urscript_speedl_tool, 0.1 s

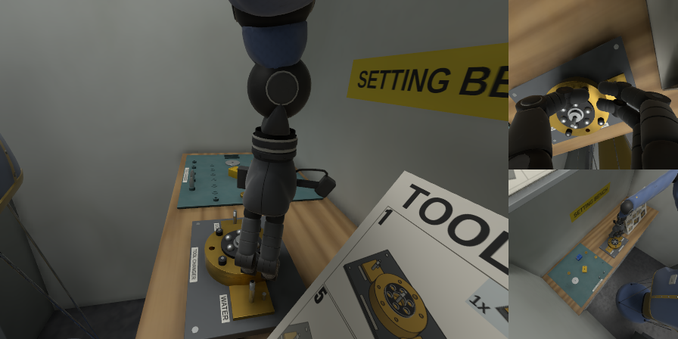R 32 271 297, 1 100 0, -28 0 -96, 12, tips 0 -18 159, 15 16 160, -15 16 160. Camera 328, 2 37 93, 100 -5 0

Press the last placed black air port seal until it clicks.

speedl(in_tool([-0.007, -0.009, 0.026, 0.00, 0.00, 0.00]), a=5)
rq_move(235)
set_thumb([0.000, 0.000, 0.000])
set_index([0.000, 0.000, 0.000])
set_middle([0.000, 0.000, 0.000])
